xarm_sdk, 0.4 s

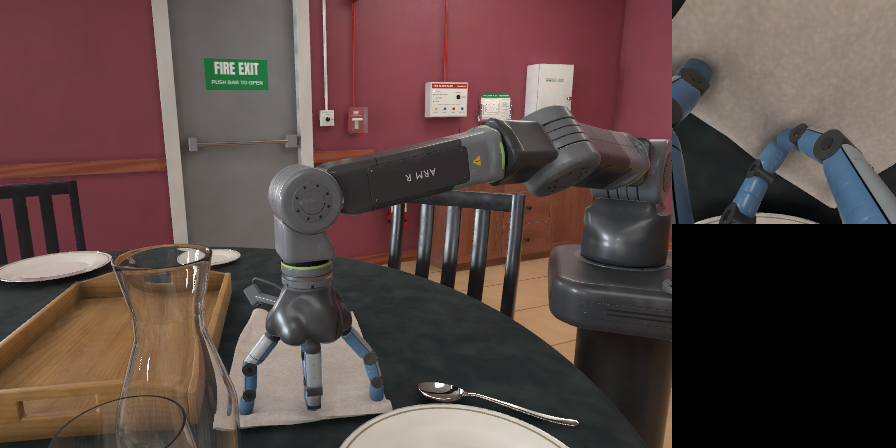R 415 553 16, -1 0 -100, -85 -52 0, 145, tips 0 -80 147, 4 0 145, 1 81 146, -7 0 143. Camera 172 1019 347, 39 -90 -21, -92 -40 -2
arm.set_servo_cartesian([415.5, 552.7, 16.3, 179.7, 0.3, -58.4])
arm.set_gripper_position(819)
arm.move_thumb(0.0, -80.1, 146.5)
arm.move_index(3.8, -0.1, 145.0)
arm.move_middle(0.7, 80.6, 146.4)
arm.move_ring(-6.8, -0.1, 143.0)

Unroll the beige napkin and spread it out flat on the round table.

arm.set_servo_cartesian([419.1, 547.1, 26.3, 179.8, 0.4, -58.5])
arm.set_gripper_position(813)
arm.move_thumb(0.0, -79.6, 147.1)
arm.move_index(-9.6, -0.1, 136.4)
arm.move_middle(-0.3, 79.8, 146.8)
arm.move_ring(5.9, -0.1, 134.6)
